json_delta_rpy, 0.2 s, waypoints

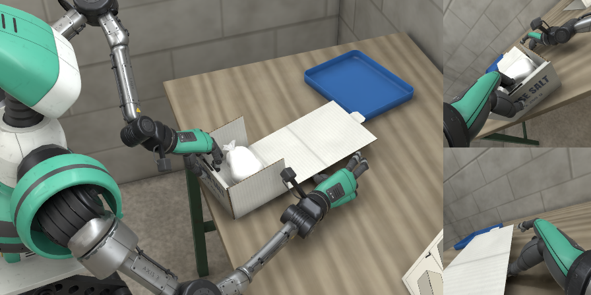R 698 -153 40, 52 76 -39, 84 -38 38, 96, tips 13 -11 123, 24 106 124, 6 106 125, -10 41 66, -21 39 59. L 418 -33 76, 24 -1 -97, -96 15 -24, 7, tips 16 -33 124, 23 -56 124, 6 -54 124, -10 -44 56, -22 -41 51. Base. Camera -119 -1173 1253, 34 67 -66, 87 -49 -5

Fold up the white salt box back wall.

{"right": {"position": {"x": 0.1, "y": 3.6, "z": -0.4}, "thumb": {"thumb_x": 1.3, "thumb_y": -1.4, "thumb_z": 0.2}, "index": {"index_x": 0.4, "index_y": -0.1, "index_z": 0.4}, "middle": {"middle_x": -0.1, "middle_y": 0.6, "middle_z": -0.3}, "ring": {"ring_x": 0.0, "ring_y": 0.0, "ring_z": 0.2}, "little": {"little_x": 0.2, "little_y": 0.0, "little_z": 0.0}}, "left": {"position": {"x": 0.3, "y": 1.1, "z": -6.1}, "rotation": {"roll": -0.4, "pitch": -0.2, "yaw": 0.4}, "grip": 0.00, "thumb": {"thumb_x": -0.4, "thumb_y": -9.6, "thumb_z": -2.7}, "index": {"index_x": -0.4, "index_y": 0.6, "index_z": -0.3}, "middle": {"middle_x": -0.1, "middle_y": 0.9, "middle_z": -0.4}, "ring": {"ring_x": 0.0, "ring_y": 0.8, "ring_z": -0.3}, "little": {"little_x": 0.4, "little_y": 0.0, "little_z": 0.3}}}
